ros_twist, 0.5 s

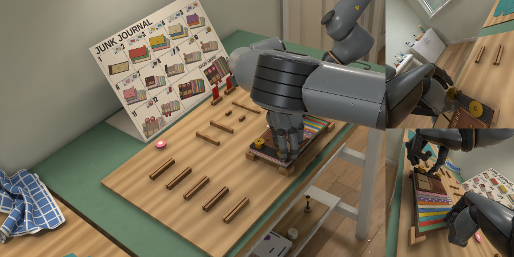R 462 -68 847, 13 9 -99, 78 61 16, 0, tips 23 42 81, 24 49 124, 6 43 75, -13 40 67. L 444 123 873, 0 0 -100, 71 -70 0, 38, tips 17 -20 124, 26 -74 125, 6 -74 125, -13 -40 67. Base. Camera 117 865 1581, 49 -63 -61, -84 -52 -14

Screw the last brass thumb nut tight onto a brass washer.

right_twist: {linear: {x: 0.000, y: 0.000, z: 0.000}, angular: {x: 0.00, y: 0.00, z: 0.00}}
right_gripper: {position: 0.000}
right_thumb: {thumb_x: 0.000, thumb_y: 0.000, thumb_z: 0.000}
right_index: {index_x: 0.000, index_y: 0.000, index_z: 0.000}
right_middle: {middle_x: 0.000, middle_y: 0.000, middle_z: 0.000}
right_ring: {ring_x: 0.000, ring_y: 0.000, ring_z: 0.000}
left_twist: {linear: {x: -0.004, y: 0.001, z: 0.000}, angular: {x: 0.00, y: 0.00, z: 2.01}}
left_gripper: {position: 0.037}
left_thumb: {thumb_x: 0.000, thumb_y: 0.000, thumb_z: 0.000}
left_index: {index_x: 0.000, index_y: 0.000, index_z: 0.000}
left_middle: {middle_x: 0.000, middle_y: 0.000, middle_z: 0.000}
left_ring: {ring_x: 0.000, ring_y: 0.000, ring_z: 0.000}
cmd_vel: {linear: {x: 0.000, y: 0.000}, angular: {z: 0.000}}
